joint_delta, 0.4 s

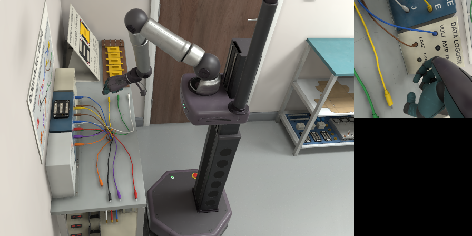R joints 26 68 -21 112 -39 -68 -21, 471 -265 71, 40 -41 -82, 87 46 19, 11, tips 17 28 107, 17 65 108, 6 44 74, -10 40 66, -22 39 60. Torso joints 858. Base. Camera 495 1208 1295, -20 -70 -68, -98 17 11

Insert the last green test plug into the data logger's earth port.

R444488512552758602458501t501500500i500500500m500499500l500500500
